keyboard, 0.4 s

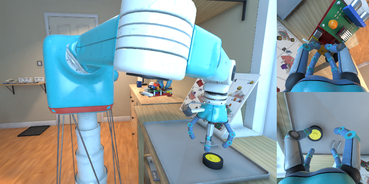R 217 229 418, -1 100 10, 49 -8 87, 76, tips 0 -45 123, 45 0 123, 0 45 123, -44 0 123. L 162 125 894, -7 100 -1, -95 -7 -31, 19, tips 0 16 122, 17 0 122, 0 -16 122, -15 0 123. Base. Camera 1111, 0 17 98, 100 1 0

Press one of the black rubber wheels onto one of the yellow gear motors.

R> d3 f8 s18 k5 q1 l1 L> a1 s1 e8 x15
